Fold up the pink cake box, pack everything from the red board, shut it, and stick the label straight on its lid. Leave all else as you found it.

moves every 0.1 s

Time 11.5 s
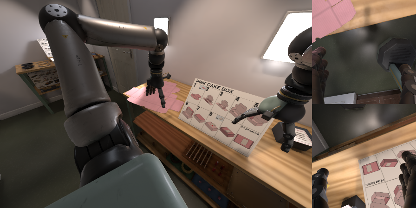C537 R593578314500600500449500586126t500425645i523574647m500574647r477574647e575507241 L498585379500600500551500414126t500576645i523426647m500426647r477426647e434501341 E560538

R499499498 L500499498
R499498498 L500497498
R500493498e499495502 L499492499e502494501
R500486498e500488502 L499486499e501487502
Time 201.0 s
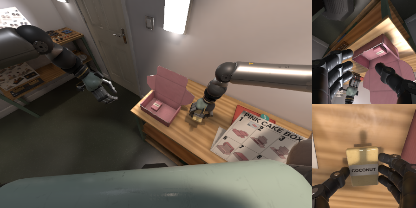C554 R560639334500600500410500544049t500466645i523533647m500533646r477533646e621542301 L441602341550586496492509599039t500530645i523472647m500472646r477472646e366533279 E496554

R447499502500506500500e459488538
R449498508500505500500e456491535
R450499514500504501500
R453500519500504501500
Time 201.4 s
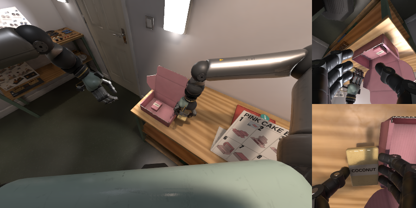C554 R538639337500600500414500551049t500466645i523533647m500533646r477533646e602538316 L441602341550586496492509599039t500530645i523472647m500472646r477472646e366533279 E496554

R457499526500504500500
R460499532500503500500
R462499535500503501500
R463499535501502501500e455501514
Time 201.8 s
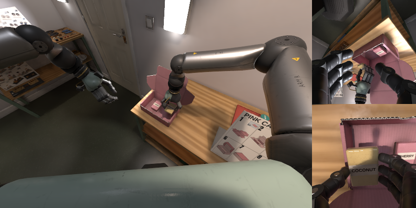C554 R520639351500600499417501555049t500466645i523533647m500533646r477533646e583540325 L441602341550586496492509599039t500530645i523472647m500472646r477472646e366533279 E496554

R462499535501502500500e452500512
R462500534501503500500e449505510
R466508529e454511507
R472516524501502501500e458513504
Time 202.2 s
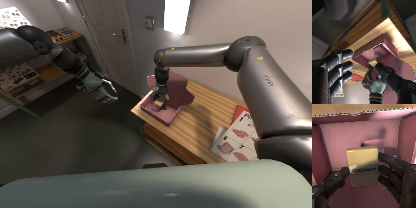C554 R503641365500600499419501558049t500466645i523533647m500533646r477533646e562542329 L441602341550586496492509599039t500530645i523472647m500472646r477472646e366533279 E496554

R485525513e472520501
R496530504e487522502
R502528499e494519500
R502519499
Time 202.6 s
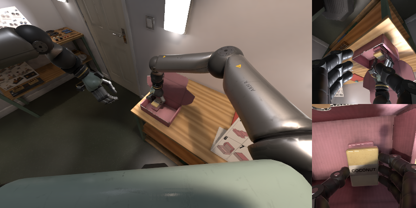C554 R499652369500600500419500559049t500466645i523533647m500533646r477533646e554549330 L441602341550586496492509599039t500530645i523472647m500472646r477472646e366533278 E496554

R500510498
R500502498
hold
hold
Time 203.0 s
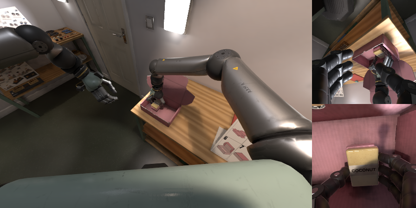C554 R499655369500600500419500559049t500466645i523533647m500533646r477533646e554551330 L441602341550586496492509599039t500530645i523472647m500472646r477472646e366533279 E496554

hold
hold
R502499499
R503499499
hold
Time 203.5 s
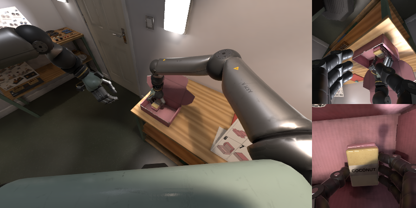C554 R500655369500600500419500559049t500466645i523533647m500533646r477533646e554551330 L441602341550586496492509599039t500530645i523472647m500472646r477472646e366533279 E496554

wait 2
Rt500506499i500496500m500496500r500496500
Rt500501500i500499500m500499500r500499500
Rt500499500i500501500m500501500r500501500
hold
Rt500499500i500501500m500501500r500501500
Ri500501500m500501500r500501500
Rt500496500i500504500m500504500r500504500
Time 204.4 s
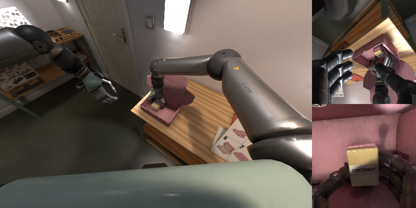C554 R500655369500600500419500559053t500463645i523534647m500534647r477534647e554551330 L441602341550586496492509599039t500530645i523472647m500472646r477472646e366533279 E496554

Rt500492500i500507500m500508500r500508500
Rt500492500i500508500m500508500r500508500
Rm500506500r500506500
hold
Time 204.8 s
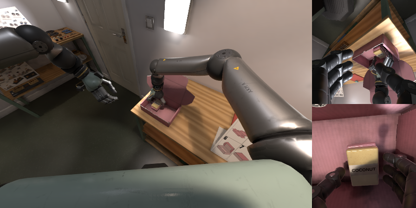C554 R500655369500600500419500559069t500456645i523543647m500543647r477543647e554551330 L441602341550586496492509599039t500530645i523472647m500472646r477472646e366533279 E496554

hold
Ri500501500
hold
R501493498
R502477497
R506464494
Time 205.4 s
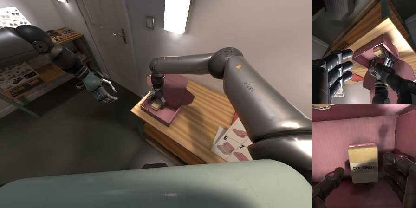C554 R500651368499600500419499559070t500455645i523543647m500543647r477543647e556548330 L441602341550586496492509599039t500530645i523472647m500472646r477472646e366533278 E496554

R515463486
R525471476e532478496
R534484470500500499500e536479494
R539494466e539485492
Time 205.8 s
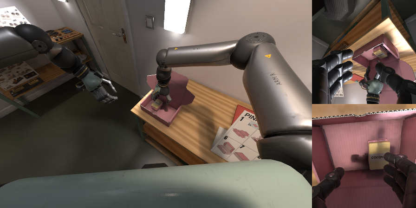C554 R509638360500600501419500559070t500455645i523543647m500543647r477543647e570538328 L441601341550586496492509599039t500530645i523472647m500472646r477472646e366533279 E496554

R539499463e541492490
R540501463500501500500e542496487
R541500464
R542499468
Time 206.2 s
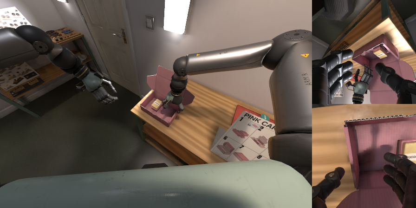C554 R526639345500600502420499560070t500455645i523543647m500543647r477543647e589536322 L441602341550586496492509599039t500530645i523472647m500472646r477472646e366533279 E496554

R545499472500500499500
R547499477500501499500
R548499483500501499500e538499474
R551499486
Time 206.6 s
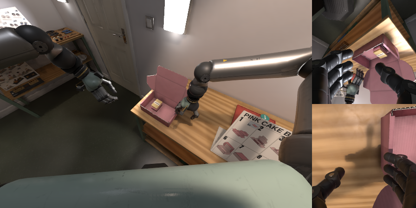C554 R546639335501600502420499560070t500455645i523543647m500543647r477543647e608536311 L441602341550586496492509599039t500530645i523472647m500472646r477472646e366533279 E496554

R551499490500501499500
R551500495501501499500
R552501502501501499500
R551502507501501498500
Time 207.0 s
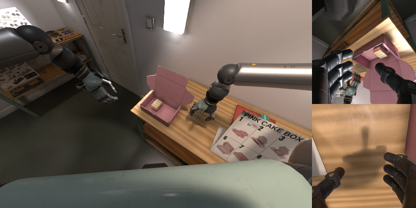C554 R565639333502600503421499561070t500455645i523543647m500543647r477543647e624538296 L441602341550586496492509599039t500530645i523472647m500472646r477472646e365533279 E496554

R550501512501501498500
R549501516501501498500
R549502520502502498500
R547502522
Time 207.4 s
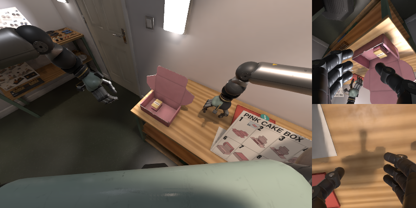C554 R590640340504600505422500563070t500455645i523543647m500543647r477543647e632542285 L441602341550586496492509599039t500530645i523472647m500472646r477472646e365533279 E496554

R547501522502502498500e504500493
R549500521502502498500
R549501517502502498500
R551501512502502498500
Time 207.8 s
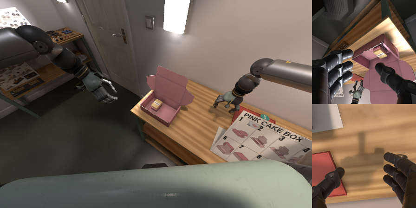C554 R611641350506600507424500565070t500455645i523543647m500543647r477543647e634543282 L441602341550586496492509599039t500530645i523472647m500472646r477472646e365533279 E496554

R552500506503501498500
R553500501503501498500
R553500496502502498500
R550500493502502498500
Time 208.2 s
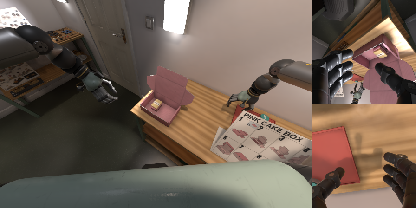C554 R634641351508599509425500566070t500455645i523543647m500543647r477543647e636545276 L441602341550586496492509599039t500530645i523472647m500472646r477472646e365533279 E496554

R551502490502502497500
R550502488502502497500
R550502488502502498500
R552501489502502498500
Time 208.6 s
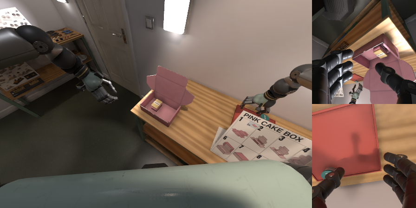C554 R657643347511599512427500569070t500455645i523543647m500543647r477543647e639548269 L441602341550586496492509599039t500530645i523472647m500472646r477472646e365533279 E496554

R551500490502501498500
R550501490502501498500
R549503490502502498500
R545508490
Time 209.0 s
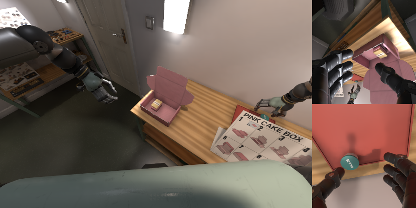C554 R679644343513598514429500570070t500455645i523543647m500543647r477543647e639549270 L441602341550586496492509599039t500530645i523472647m500472646r477472646e365533279 E496554

R534517493501501499500
R521519495
R509510498
hold
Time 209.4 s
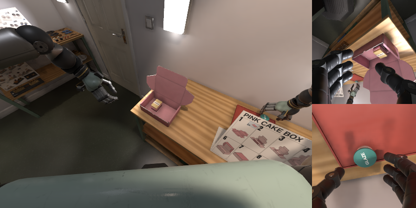C554 R690651341514598514429499571070t500455645i523543647m500543647r477543647e636552276 L441602341550586496492509599039t500530645i523472647m500472646r477472646e365533279 E496554

hold
hold
hold
R498500499
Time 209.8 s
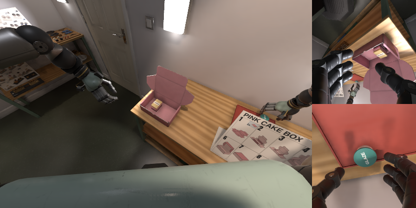C554 R690651341514598515429499571070t500455645i523543647m500543647r477543647e636552276 L441602341550586496492509599039t500530645i523472647m500472646r477472646e365533279 E496554

R497500499
hold
hold
R498500499
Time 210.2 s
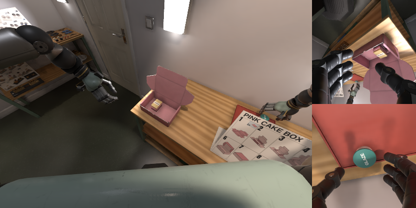C554 R689651341514598515429500571070t500455645i523543647m500543647r477543647e637552275 L441602341550586496492509599039t500530645i523472647m500472646r477472646e365533279 E496554

R498511501
R498522503
R499524502
R499520501
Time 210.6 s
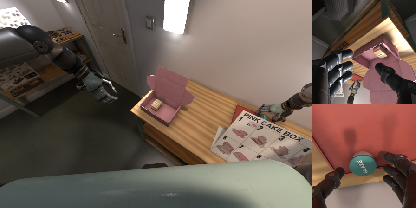C554 R689659342514598514429500571070t500455645i523543647m500543647r477543647e635556279 L441602341550586496492509599039t500530645i523472647m500472646r477472646e365533279 E496554

R498510499
hold
hold
hold
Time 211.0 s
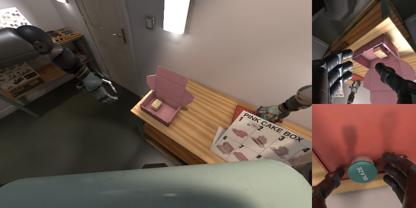C554 R689662342514598515429499571070t500455645i523543647m500543647r477543647e634557280 L441602341550586496492509599039t500530645i523472647m500472646r477472646e365533279 E496554

Rt500502500i500498500m500498500r500498500
Rt500505500i500495500m500495500r500495500
hold
Rt500505500i500495500m500495500r500495500
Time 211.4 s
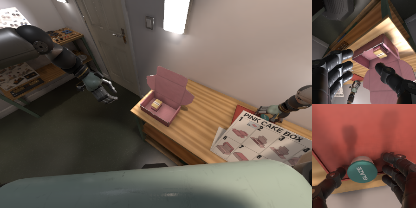C554 R689662342514598515429500571064t500458645i523540647m500540647r477540647e634557280 L441602341550586496492509599039t500530645i523472647m500472646r477472646e365533279 E496554

Rt500505500i500495500m500495500r500495500
Rt500505500i500495500m500495500r500495500
Rt500505500i500495500m500495500r500495500
Rt500505500i500495500m500495500r500495500
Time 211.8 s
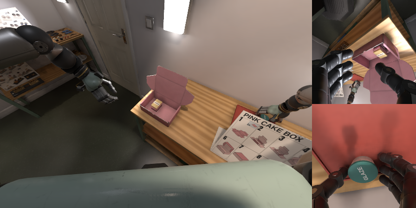C554 R689662342514598515429500571054t500463645i523535647m500535647r477534647e634557280 L441602341550586496492509599039t500530645i523472647m500472646r477472646e365533279 E496554

Rt500505500i500495500m500495500r500495500
Rt500505500i500495500m500495500r500495500
R499497499t500500499i500495500m500499500r500495500
R500486499t500499500i500494500r500495500
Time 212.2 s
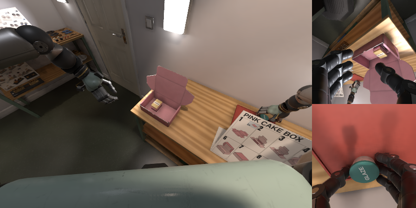C554 R689662342514598515429500571048t500466645i523530647m500532647r477530647e634557280 L441602341550586496492509599039t500530645i523472647m500472646r477472646e365533279 E496554

R500473500i500494500r500495500
R499467499i500494500r500495500
R498469498i500494500r500495500
R499480498i500494500r500498500
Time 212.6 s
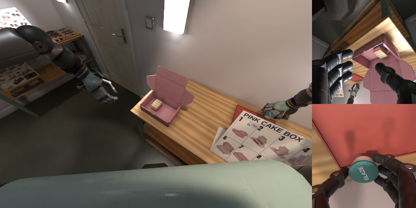C554 R689650342514598515429500571050t500465645i523522647m500532647r477524647e636552276 L441602341550586496492509599039t500530645i523472647m500472646r477472646e365533279 E496554

Ri500494500r500500499
Ri500494500
Ri500497500
R496498499t500505499i500498499m500497499r500497500
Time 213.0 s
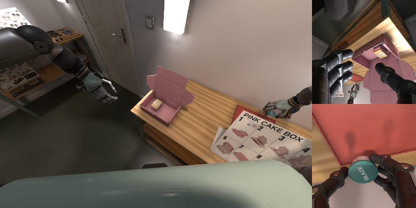C554 R689648343514598515429500571050t500464645i523518647m500532647r477524646e636552276 L441602341550586496492509599039t500530645i523472647m500472646r477472646e365533279 E496554

R479496501t500510498i500497498m500495499r500495499
R461494504500499500500t500513498i500495498m500494499r500493499
R451493507500498500500t500512498i500495498
R447493508500498500500i500494498m500493499r500493499
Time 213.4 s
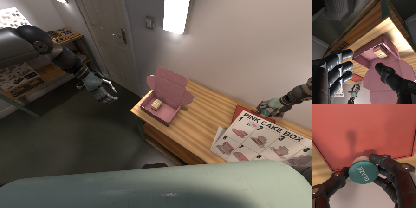C554 R678647344514598515429500570046t500467645i523518647m500530647r477523646e639550269 L441602341550586496492509599039t500530645i523472647m500472646r477472646e365533279 E496554

R447494507500498500500
R447495506r500493498
R447494506500499500500
R446493507500498500500
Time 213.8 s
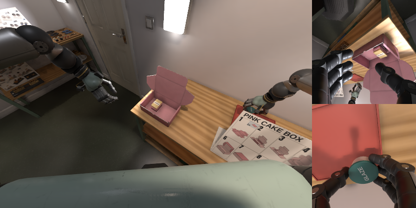C554 R655645347514598515427500569045t500467645i523517646m500530647r477523647e639550267 L441602341550586496492509599039t500530645i523472647m500472646r477472646e365533279 E496554

R447494507500498501500e496494513 Le501501502
R446495508500498501500
R447494506
R446495503500499500500
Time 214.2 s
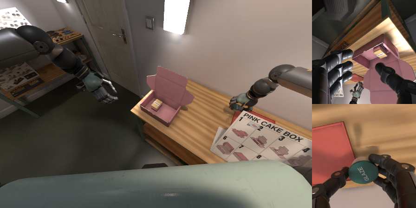C554 R630643351514598516425500566045t500467645i523517646m500530647r477522647e638548273 L441602341550586496492509599039t500530645i523472647m500472646r477472646e365533279 E496554

R446495498500498500500
R446495493500498501500
R447495488500498501500e492495517
R448495485e491493518
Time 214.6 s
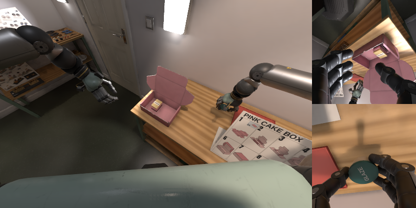C554 R609642350513598516424500565045t500467645i523517646m500530647r477522647e635547279 L441602341550586496492509599039t500530645i523472647m500472646r477472646e365533279 E496554

R450495480500498500500
R452495476499498500500
R450495476
R449496478500498500500e480488531
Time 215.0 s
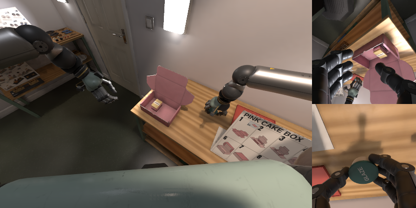C554 R588639341513598516422500563045t500467645i523517646m500530647r477522647e631545288 L441602341550586496492509599039t500530645i523472647m500472646r477472646e365533279 E496554

R449497482e473483537
R448497486500499501500e466480540
R447499489499499501500e460484542
R448499493e452484542
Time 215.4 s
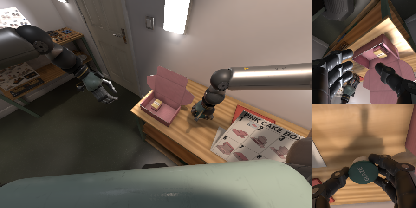C554 R565639334513598517421500561045t500467645i523517646m500530647r477522646e617538304 L441602341550586496492509599039t500530645i523472647m500472646r477472646e365533279 E496554

R447500499500499500500e448484540
R448499506500499500500e446489535
R451498513e453495527
R454498521500499501500
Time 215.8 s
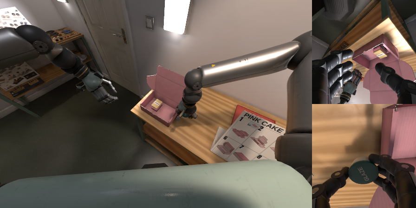C554 R540638336513598517420500560045t500467645i523517646m500530647r477522646e594532319 L441602341550586496492509599039t500530645i523472647m500472646r477472646e366533279 E496554

R459500529
R462502534
R465506534500499500500
R468512531
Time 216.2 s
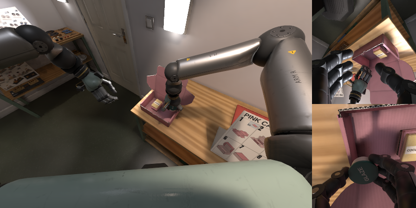C554 R525639348513598516420500560045t500467645i523517646m500530647r477522646e577535326 L441602341550586496492509599039t500530645i523472647m500472646r477472646e366533279 E496554

R478524520e472516508
R489535511
R498538503
R501536499
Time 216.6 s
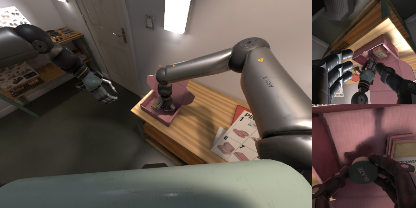C554 R516653356513598516419501559045t500467645i523517646m500530647r477522646e567544329 L441602341550586496492509599039t500530645i523472647m500472646r477472646e366533279 E496554

R503528499
R503519499i500496499r500493498
R501510499
hold
